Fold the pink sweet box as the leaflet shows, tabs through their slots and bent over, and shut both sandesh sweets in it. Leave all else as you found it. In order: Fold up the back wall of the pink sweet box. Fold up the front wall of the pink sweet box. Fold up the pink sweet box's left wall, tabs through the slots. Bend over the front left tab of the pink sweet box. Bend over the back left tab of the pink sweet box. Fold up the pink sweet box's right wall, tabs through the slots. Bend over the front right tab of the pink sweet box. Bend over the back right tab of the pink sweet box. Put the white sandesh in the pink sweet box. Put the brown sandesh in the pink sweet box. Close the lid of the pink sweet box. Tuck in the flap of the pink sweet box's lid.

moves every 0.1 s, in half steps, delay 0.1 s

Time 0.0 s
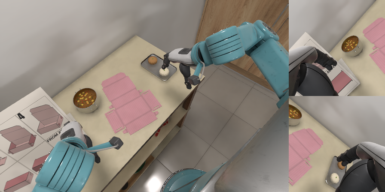C560 R523618337500600500438500578096t515488623i521606624m504606625e589602359 L452621282500600500562500422096t515512623i521394624m504394625e430615216

hold
B498495503
B495483512
B491468523
B487457531
B486451534
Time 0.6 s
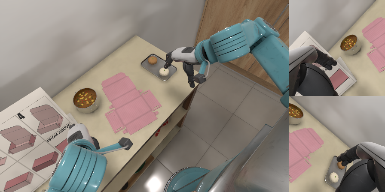C560 R526618339501600500434501575096t515488623i521606624m504606625e591602363 L459621280500600500566500425096t515512623i521394624m504394625e437615214

B486453533
B489461528
B492474519
B497489508
hold
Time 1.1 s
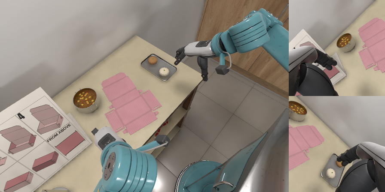C560 R536618343500600500427500568096t515488623i521606624m504606625e598602375 L475621278500600500573500432096t515512623i521394624m504394625e462615209

hold
hold
hold
hold
hold
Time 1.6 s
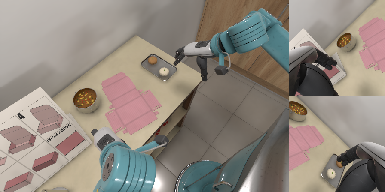C560 R535618343500600500427500568096t515488623i521606624m504606625e598602375 L474621278500600500573500432096t515512623i521394624m504394625e462615209

hold
Lt517491502i501493497m500497500
Lt548461497i502480490m500484497
Lt559431479i504471482m500471491
Lt538411459i505469476m500462482
Lt500420455m500470481
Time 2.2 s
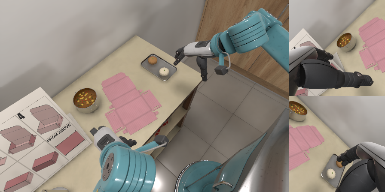C560 R535618343500600500427500568096t515488623i521606624m504606625e598602375 L474621278500600500573500432078t571465615i524372612m504371620e462615209

Lt482449469
Lt483477486i501497496
Lt490493497i501500499m500508507
Lt492505509i502509508m500548523
Lt487513515i502517513m501597505
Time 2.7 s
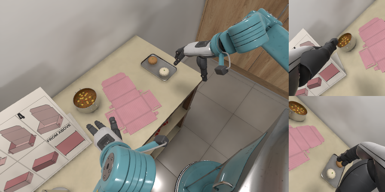C560 R535618343500600500427500568096t515488623i521606624m504606625e598602375 L474621278500600500573500432026t560399576i527362603m504354609e462615209

Lt480519516i502523515m501599457
Lt481515510i501516509m501561438
Lt485510505
Lt493505501i500502500
Lt498503501i500501500m500500495
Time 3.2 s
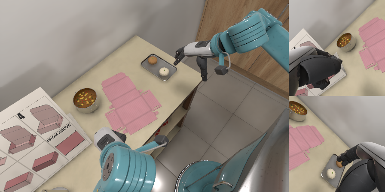C560 R535618343500600500427500568096t515488623i521606624m504606625e598602375 L474621278500600500573500432000t534419595i528391623m505460567e462615209

Lt500502500m500500498
Rt518509502i501507497m500503500 Li501497498
Rt548539497i502520490m500516497 Lt500501499
Rt559569479i504529482m500529491 Lt499500499
Rt538589459i505531476m500538481
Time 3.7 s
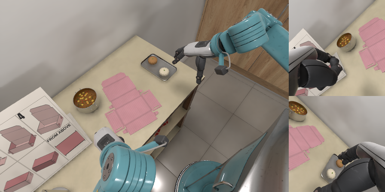C560 R535618343500600500427500568094t548508624i522617619m504616624e598602375 L474621278500600500573500432000t533422594i528394624m505460564e462615209

Rt500580455m500530481
Rt481551470m500515488
Rt483522488i500503496m500505495
Rt489506499i501501499m500492506
Rt492495508i502491508m501452522
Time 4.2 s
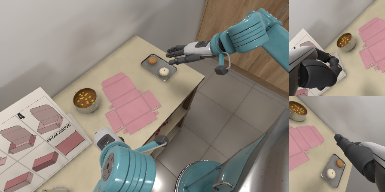C560 R535618343500600500427500568030t562600577i526640602m504651605e598602375 L474621278500600500573500432000t532422594i528394624m505460564e462615209

Rt488487514i503483514m501404503
Rt481481515i502479515m501402455
Rt479485509m501439442
Rt484492503i500489506
Rt493496501i500491504
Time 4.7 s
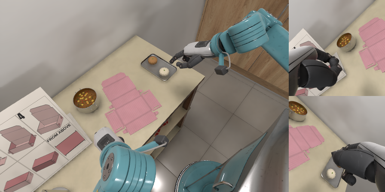C560 R535618343500600500427500568000t537582594i529618618m505540574e598602375 L474621278500600500573500432000t532422594i528394624m505460564e462615209

Rt499497501m500500494
R496506498m500501495 L498504502500502500500
R471532490504492506500e502498502 L491530519504512502500e502498468
R443562484507484512500t499499500e502498500 L480558533508520505500e506506447
R431578481509480515500e494518496 L475572540510526505500e513524449
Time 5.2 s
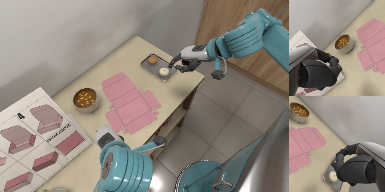C560 R531623342498600502424497565000t533579595i529610621m505540564e598602375 L472625280499600502569502428000t532422594i528394624m505460564e462615207

R428582479509480515500e483542491 L477574544512528505500e515536461
R428582479507480516500e479554487 L475574546513528507500
R428582479507480516500e479564483 L475574546513528507500
R426582479509480517500e479566479 L473574546512528505500
R425582481509480517500 L473576546510526505500
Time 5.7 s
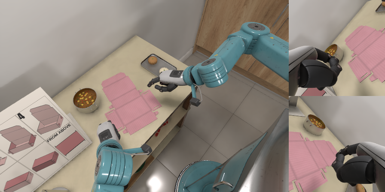C560 R512644337484598507415483550000t532578594i529610621m505540564e593612372 L466644292495599512549513414000t532422594i528394624m505460564e466623198

R425580481509478515500 L473574548513526507500
R427580481509478515500 L475574550513528507500
R424582479509480517500 L473574550513528507500
R429578481507482516500 L475570548510526505500
R455548489505488510500 L484544529508516503500
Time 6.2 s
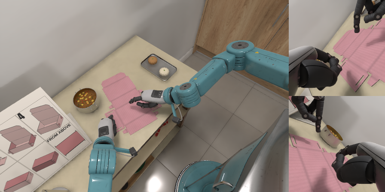C560 R491665332469595511411467532000t532578594i529610621m505540564e587626365 L458664306494597523526523406000t532422594i528394624m505460564e469631199

R484518497e496506494 L493516511
hold
R500500500
hold
hold
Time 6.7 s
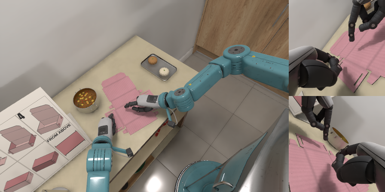C560 R487669331466593511411464528000t532578594i529610621m505540564e585629362 L457667308494597526521526406000t532422594i528394624m505460564e470633201

hold
R498500500
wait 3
L500502500
R500502500e504494498 Le502492502
Re505488492 Le506484502
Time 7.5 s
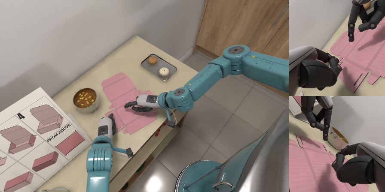C560 R487669331466593511411464528000t532578594i529610621m505540564e585629362 L457668308494597526521526406000t532422594i528394624m505460564e470633201

Re507482487 L502500500e510480501
Re509480485 L502504500e512478503
Re509478483 Le514476503
Re509476483 Le514474503
Re507478483 Le514476503
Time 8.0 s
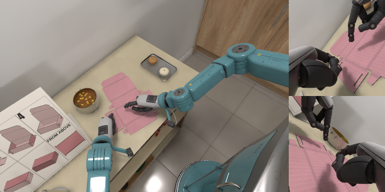C560 R487669331466593511411464528000t532578594i529610621m505540564e586625359 L457668308494597526521526406000t532422594i528394624m505460564e472628201

R500500500e507480485 L500500500e512480503
R500500500e505486490 L500498500e508484503
R500498500e504490494 L500498500e504490502
hold
hold
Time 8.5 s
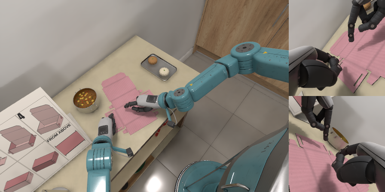C560 R487669331466593511411464528000t532578594i529610621m505540564e588620356 L457667308494597526521526406000t532422594i528394624m505460564e475623202

hold
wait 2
Re504508498
Re513530487
Re522552474
Re524560464
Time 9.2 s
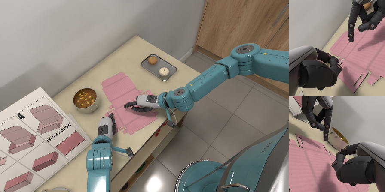C560 R487669331466593511411464528000t532578594i529610621m505540564e589623355 L457667308494597526521526406000t532422594i528394624m505460564e475623202

Re521560460
Re519556455
Re517554449
Re514552443
Re512550439
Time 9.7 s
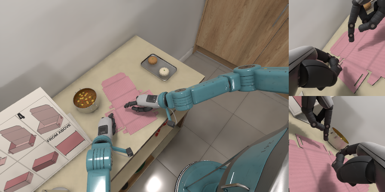C560 R487669331466594511411465528000t532578594i529610621m505540564e594638344 L457667308494596526521526406000t532422594i528394624m505460564e475623202

Re508544437
Re505530454
R500500500
L500500500
hold
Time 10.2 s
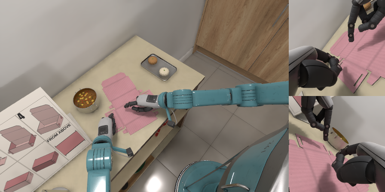C560 R487669331466593511411464528000t532578594i529610621m505540564e596647332 L457667308494597526521526406000t532422594i528394624m505460564e475623202

hold
R500500500 Le506510502
Le518528503
Le528542506
Le535546510
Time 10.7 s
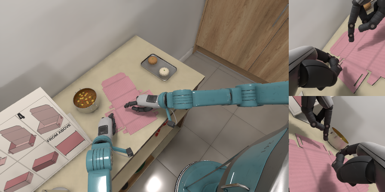C560 R487669331466593511411464528000t532578594i529610621m505540564e596647332 L457667308495596526521526406000t532422594i528394624m505460564e477626202

Le537548513
Le539548517
Le542546521
Le544544527
Le540536525
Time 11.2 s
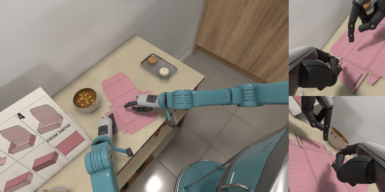C560 R487669331466593511411464528000t532578594i529610621m505540564e596647332 L457667308495596526521526406000t532422594i528394624m505460564e487638206

hold
hold
hold
R502524498 L500522500
R502546498 L500544498498500500500
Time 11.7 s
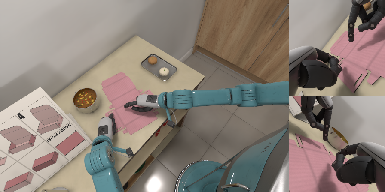C560 R487669331466593511411464528000t532578594i529610621m505540564e596647332 L457668308494596526521526406000t532422594i528394624m505460564e492642209

R502550498 L502548498
R500538500 L500538500
R500522500 L500522500i500496498
Li500497498
L500514500i500497498
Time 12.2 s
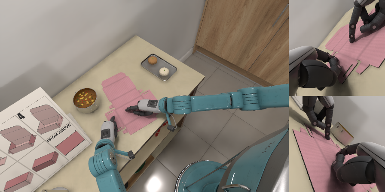C560 R487678330465593511411463528000t532578594i529612621m505540564e598649329 L457676308494596526521527406000t532422594i528392623m505460564e494644209

Ri500497501 L500512500496502500500i501497497
hold
Ri500496501 Li501499497
R504506500 L504508500i501500497
R518506493 L519504491496498500500
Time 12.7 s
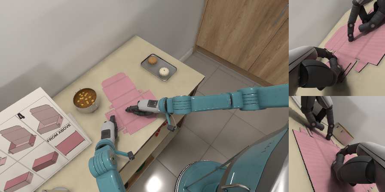C560 R487678330465593511412463528000t532578594i529611621m505540564e598649329 L457676308494596526520527406000t532422594i529388620m505460564e494644208

R535504484500498498500i500496502 L541502477i501501499
R553504476i500495502 L558500464i501503500
R562504472500498496500i500494502 L567502457498498498500i500503501
R566504469500498496500 L575502455i500503502e549520449
R568504467500496498500i499494502 L577502455498498500500i500503503
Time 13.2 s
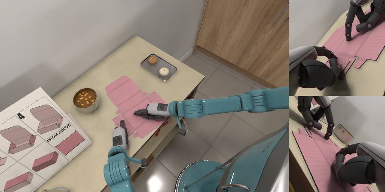C560 R499678325465593510411463527000t532578594i529611621m505540564e607652328 L470677300494597525522526406000t532422594i529388617m505460564e500647200

R570506467 L577502457498496500500i500504503
R568506467500498496500i499494502 L571502459
R560504470500498496500e550502497 L562502466
R549504477i499494503 L548504473i500505502
R529506486 L529504484i499505503
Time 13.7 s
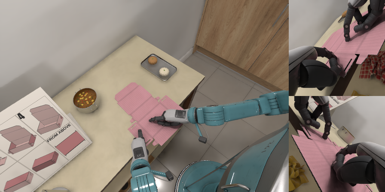C560 R515678317464593510410463525000t532578594i529610621m505540564e623654326 L488676290493596525524526407000t532422594i529388619m505460564e513651188

L512504493498498500500
R504506500
Ri499495502 L500504500498500498500i500506503
Li500507503
Li500508503
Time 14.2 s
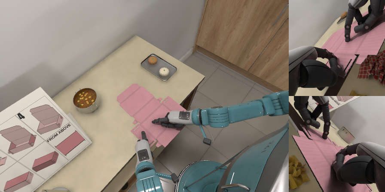C560 R517678315464593509410463525000t532578594i529612621m505540564e626654325 L491676289493596526525527407000t532422594i529388621m505460564e516651185

Ri500494502 L496502500498502498500i500508503
L478482507495508488500
L461460515492516476500
Ri500493502 L455464519494516468500i499502501
L459482517496510466500i500496498
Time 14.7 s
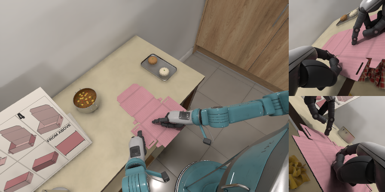C560 R517678316464593510410463525000t532578594i529611621m505540564e626654325 L486671291506597523520521404000t532422594i529396624m505460564e507648188

Ri499493502 L465494516496506464500i500495498
Ri499492502 L467496516498506464500
L469498516498506464500i500498499
L471500516498506464500
L473500518498506464500
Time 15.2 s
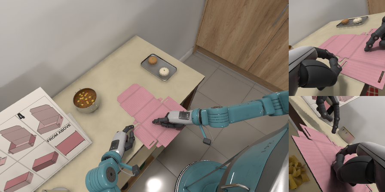C560 R517678316464593510411463525000t532578594i529610621m505540564e626654325 L478670295538590519520512403000t532422594i529391621m505460564e495643198

R502506500502500498500i499492502 L473502522498506464500
R502506500510500505500 L474504526496506466500
R502506502519500515500 L474508532496506466500
R502506502524500522500i500495502 L479520540496504466500
R500508502526500524500 L485530545496502466500
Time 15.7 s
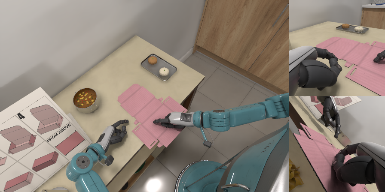C560 R517678316457588518414454521000t532579594i528605622m505540564e628655323 L472670301567573513516503401000t532422594i529390621m505460564e488640214

R500508502526500524500i500499501 L492522531497502480500
R500508502523500520500i500500501 L499510512498500494500
R500508500517500513500t500499501i500501500 L513504511
R500504500506500504500 L526502522
R500500502491500491500t501498502 L530502528
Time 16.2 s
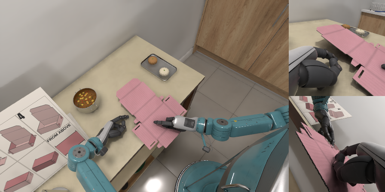C560 R516679317442575533424436510000t532579594i528605623m505540564e635657312 L473673308576565511515499401000t532422594i529390621m505460564e487636227

R500498502481500481500i500501500 L528502526
R500496500476500476500i500502499 L517502515
R500496498474500474500i500503499e467490550 L508502505
R500500500472500472500 L504504500
R500504500474500474500t500500499i501501500 L506502496
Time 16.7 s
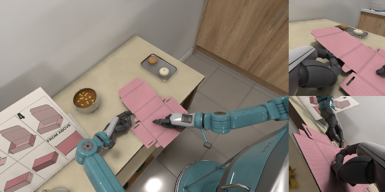C560 R517678316457589517414454521000t533577595i528609621m505540564e630655321 L478674312575565511516499401000t532422594i528390621m505460564e489638229

R500506500483500483500t500501499i501500500 L511482487i501500500
L519462481
L528454472i502501501
Ri501497501 L536458465
R500506500 L537468459i503502501
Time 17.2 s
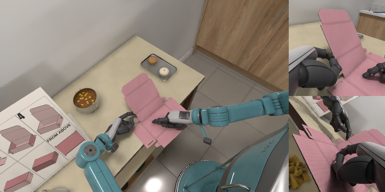C560 R518678316465593508410464525000t533578594i528612620m505540564e626654325 L483666307575565512516499401000t532422594i528389621m505460564e490640221

Ri501496502 L539480459
L537490461
Ri500495502 L532498468
L504502494i501502501
L476502524
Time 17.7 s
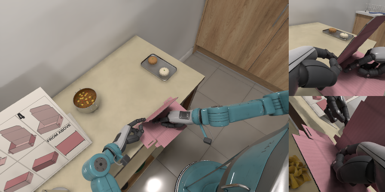C560 R518678315465593508410464525000t533578594i529612621m505540564e626654325 L492663298575565512516499401000t532422594i530389621m505460564e494644208

R498508500500500496500i501495502 L461508541i500502501
Ri501494502 L459518543i499502500
R500508500 L463532539
Ri500494502 L468538534i498500500
Ri500494502 L481526519
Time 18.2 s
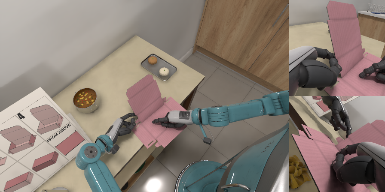C560 R518678316465593508410464525000t533578594i529611621m505540564e626654325 L483668308576564511515499401000t532422594i530392622m505460564e491641220

L492510507i499499500
Ri500493502 L498502500
hold
R500504500
R502486500i500493503
R504470504500502496500i500493503
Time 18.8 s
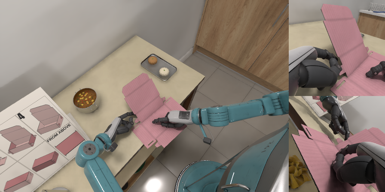C560 R517678316465593508410464525000t533578594i529611621m505540564e626654325 L481670309575565511515499401000t532422594i529390622m505460564e490640224

R524472528502514500500
R544486553504528504500i500503499
R552498561504534504500i500505498e549500487
R548500555502534504500i500505498
R542502551502532504500
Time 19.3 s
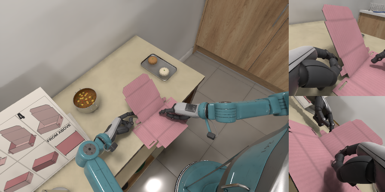C560 R525673325466593515415463538000t533578594i529607622m505540564e632654324 L481670309575565511515499401000t532422594i529390622m505460564e490640223

R539504545504528504500
R535508540504522504500
R528512534502516502500
R515518521502510502500
R507524508
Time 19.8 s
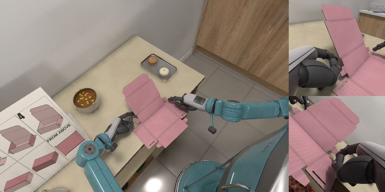C560 R535675337468592524427460556000t533578594i529609621m505540564e640653320 L481670309575565511516499401000t532422594i529390622m505460564e490640223

R502530500
R500532500e502500500
R500524500500500498500e500500502
Rt500497503
Rt500496505
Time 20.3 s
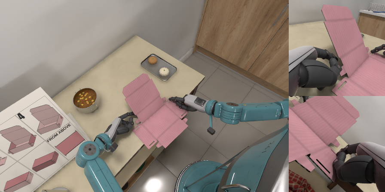C560 R536679337466590526429457557000t533582590i529612620m505540564e642653319 L481670309575565511515500401000t532422594i529390622m505460564e490640223

Rt500495506i499497502
Ri499496502 L500500502
R498518502t500494507 L508498501500506500500
Rt500493508 L518494499500510500500
Rt500492508 L525482488
Rt500492509i500495502 L530472472
